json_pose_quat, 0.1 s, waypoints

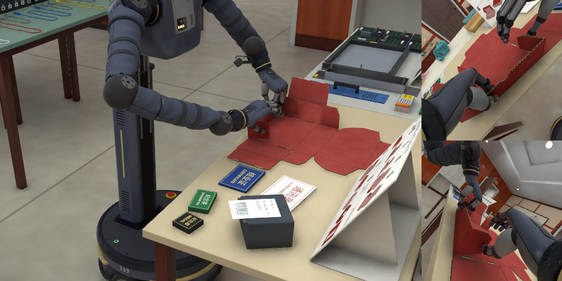R 473 -64 869, 28 65 -70, 20 68 71, 50, tips 16 14 124, 21 79 126, 4 80 125, -12 80 121, -28 82 110. L 419 89 843, 1 0 -100, -97 24 -1, 0, tips 16 -39 123, 22 -52 126, 5 -49 123, -12 -45 121, -28 -49 110. Base. Camera 1098 -1535 1624, -44 77 -46, 87 50 1
{"right": {"position": [0.473, -0.064, 0.869], "rotation": [0.095, 0.147, 0.911, 0.374], "gripper": 0.050, "thumb": [0.016, 0.014, 0.124], "index": [0.021, 0.079, 0.126], "middle": [0.004, 0.080, 0.125], "ring": [-0.012, 0.080, 0.121], "little": [-0.028, 0.082, 0.110]}, "left": {"position": [0.419, 0.089, 0.843], "rotation": [0.002, -0.615, 0.789, -0.004], "gripper": 0.000, "thumb": [0.016, -0.039, 0.123], "index": [0.022, -0.052, 0.126], "middle": [0.005, -0.049, 0.123], "ring": [-0.012, -0.045, 0.121], "little": [-0.028, -0.049, 0.110]}, "base": [0.000, 0.000, 0.000]}

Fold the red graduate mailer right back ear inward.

{"right": {"position": [0.516, -0.134, 0.881], "rotation": [0.095, 0.154, 0.911, 0.371], "gripper": 0.051, "thumb": [0.015, 0.014, 0.124], "index": [0.021, 0.080, 0.125], "middle": [0.004, 0.079, 0.125], "ring": [-0.013, 0.079, 0.121]}, "left": {"position": [0.418, 0.088, 0.838], "rotation": [0.000, -0.613, 0.790, -0.002], "gripper": 0.001, "thumb": [0.019, -0.070, 0.108], "index": [0.019, -0.030, 0.114], "middle": [0.005, -0.044, 0.120], "ring": [-0.012, -0.043, 0.119]}, "base": [0.000, 0.000, 0.001]}
